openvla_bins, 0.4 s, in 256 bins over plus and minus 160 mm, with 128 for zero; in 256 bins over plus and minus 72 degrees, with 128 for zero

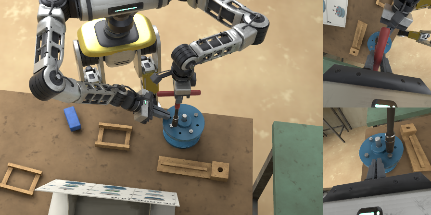R 16 27 1843, 80 33 50, -1 84 -54, 3. L 55 -35 1668, -5 53 84, -7 -85 53, 17. Base. Camera 2466, 6 -53 -84

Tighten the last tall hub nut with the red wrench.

128 128 128 128 128 128 15 122 128 132 128 127 128 1 128 128 128
